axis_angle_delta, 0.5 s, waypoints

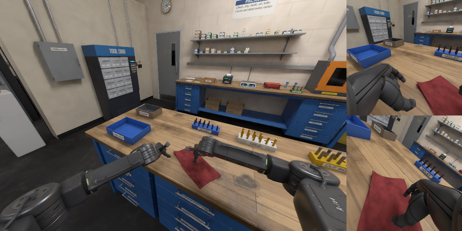R 567 -265 921, 7 16 -99, 91 -42 0, 33, tips 13 9 105, 13 72 105, 5 37 63, -8 34 55, -18 33 49. L 606 -116 959, 12 -62 -78, -98 -18 0, 29, tips 13 -11 105, 13 -68 105, 5 -36 62, -8 -34 55, -18 -33 50. Camera 142 -25 1431, 86 -23 -46, -26 -97 0

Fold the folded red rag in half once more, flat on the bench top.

right position: 5.8 -1.4 0.4; rotation: 0.05 0.00 1.00 23.1; gripper: 2.6; thumb: 0.0 0.5 0.0; index: 0.0 -0.8 0.0; middle: 0.0 0.0 -0.1; ring: -0.1 0.0 0.0; little: 0.0 0.0 -0.1
left position: 2.2 -4.6 -2.1; rotation: 0.04 0.12 0.99 1.5; gripper: 2.9; thumb: 0.0 0.0 0.0; index: 0.0 0.0 0.0; middle: 0.0 0.0 0.0; ring: 0.0 0.0 0.0; little: 0.1 0.0 0.0
